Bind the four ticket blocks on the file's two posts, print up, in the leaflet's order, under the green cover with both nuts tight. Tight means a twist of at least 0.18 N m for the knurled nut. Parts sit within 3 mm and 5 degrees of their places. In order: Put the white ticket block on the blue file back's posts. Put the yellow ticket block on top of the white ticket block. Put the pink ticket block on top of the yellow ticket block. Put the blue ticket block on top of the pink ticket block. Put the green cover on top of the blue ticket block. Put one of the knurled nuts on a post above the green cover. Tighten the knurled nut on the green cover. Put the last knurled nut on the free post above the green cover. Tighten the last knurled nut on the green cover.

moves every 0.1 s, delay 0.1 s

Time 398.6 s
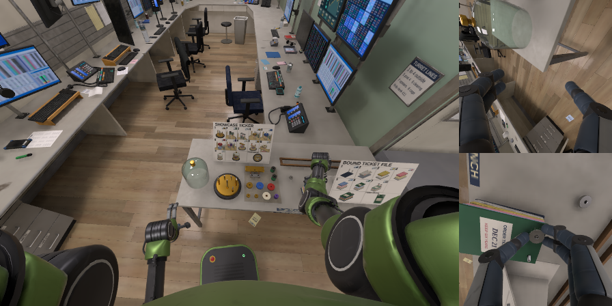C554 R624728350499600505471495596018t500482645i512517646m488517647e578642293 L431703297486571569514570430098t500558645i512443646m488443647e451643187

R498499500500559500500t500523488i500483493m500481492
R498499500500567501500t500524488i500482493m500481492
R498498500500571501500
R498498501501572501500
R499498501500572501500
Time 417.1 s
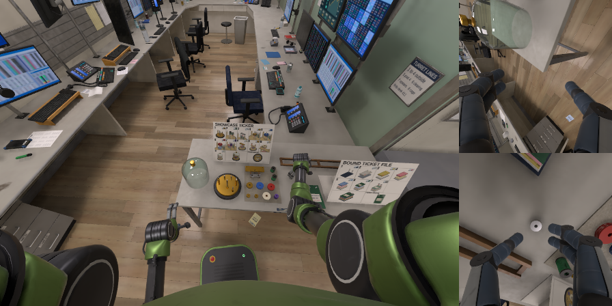C554 R607732374496600497422495438040t500471645i512529646m488528646e567648288 L431703297486571569514570430098t500558645i512443646m488443647e451643187

R499507498
R499516498
R500524497
R500526498
R500521498
R500515499
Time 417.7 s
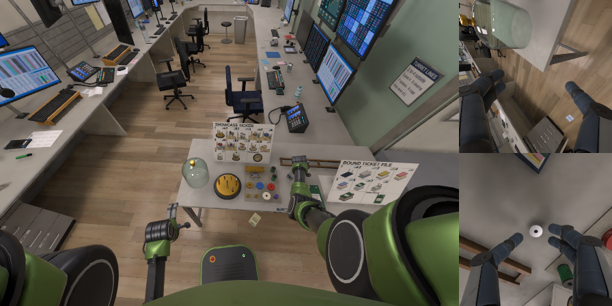C554 R607738374496600497422495437040t500471645i512529646m488528646e568646291 L431703297486571569514570430098t500558645i512443646m488443647e452643187

R499508498
hold
hold
hold
hold
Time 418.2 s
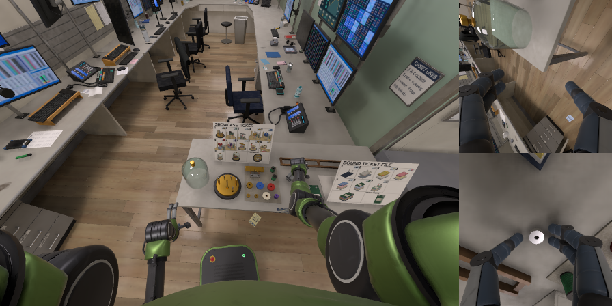C554 R607743373496600497422495437040t500471645i512529646m488528646e569645293 L431703297486571569514570430098t500558645i512443646m488443647e451643186

R499499500t500504500i500496500m500496500
R499499501500501500500t500512500i500488500m500488500
R499499501500502500500t500512500
Rt500512500i500488500m500488500
R499499500500502500500t500503499i500498499m500498499
R500497499501502499500t500507497i500495498m500495498
